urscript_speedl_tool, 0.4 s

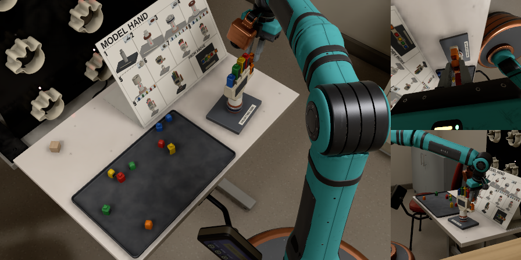R 159 907 924, -17 95 -26, 83 0 -55, 18. Camera 1089, -1 81 58, 100 1 0

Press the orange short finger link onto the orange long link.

speedl(in_tool([0.003, -0.001, 0.010, 0.00, 0.00, 0.00]), a=5)
rq_move(231)
